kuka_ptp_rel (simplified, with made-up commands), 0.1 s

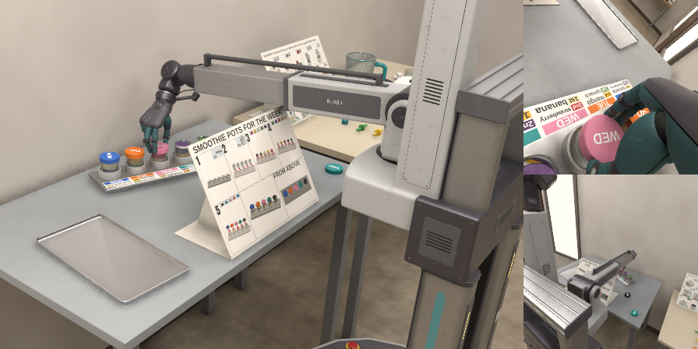R joints -4 84 298 37 -89 -98, 786 166 80, 0 0 -100, -17 98 0, 51, tips 16 13 122, 24 80 123, 6 79 123, -8 29 64, -17 31 56. Torso joints 711. Base. Camera -546 1528 914, 51 -74 -44, -80 -59 6

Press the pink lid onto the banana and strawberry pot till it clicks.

PTP_REL {A1 -0.01, A2 0.10, A3 -0.1, A4 0.00, A5 -0.07, A6 0.06}
GRIP(36.8)
